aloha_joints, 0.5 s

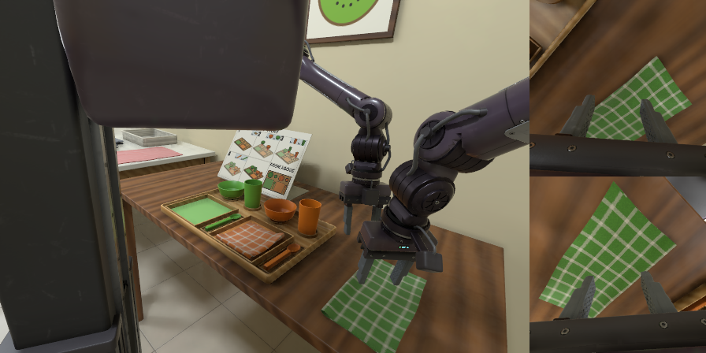R joints 86 25 -125 108 -42 -16 95, 379 -35 94, 8 21 -97, -95 33 -1, 57. L joints 81 33 -112 92 -57 -4 39, 456 113 102, -2 -14 -99, 94 -33 3, 56. Torso joints 840. Base. Camera 16 -333 415, 34 89 -31, 94 -34 7
[1.413, 0.578, -1.947, 1.612, -0.999, -0.063, 0.675, 0.51, 1.507, 0.429, -2.183, 1.878, -0.733, -0.277, 1.663, 0.51, 0.840, 0.000, 0.000, 0.000]

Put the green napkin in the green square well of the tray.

[1.325, 0.593, -1.880, 1.653, -0.975, -0.153, 0.989, 0.55, 1.501, 0.434, -2.182, 1.732, -0.713, -0.091, 1.256, 0.54, 0.842, 0.000, 0.000, 0.000]
